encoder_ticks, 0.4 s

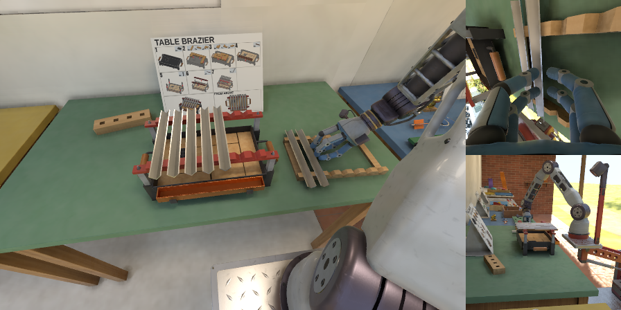R joints 42 36 115 36 64 25, 682 -163 38, 3 68 -73, -4 -73 -68, 11, tips 18 -14 147, 18 13 147, -18 14 146, -18 -13 146. Torso joints 355. Base. Camera 308 179 503, 65 -9 -76, -14 -99 0
2522,2462,3354,2456,2778,2333,11,18,-14,147,18,13,147,-18,14,146,-18,-13,146,355,0,0,2048

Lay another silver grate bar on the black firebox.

2517,2467,3367,2472,2764,2316,10,18,-14,147,18,13,147,-18,14,147,-18,-13,146,355,0,0,2048
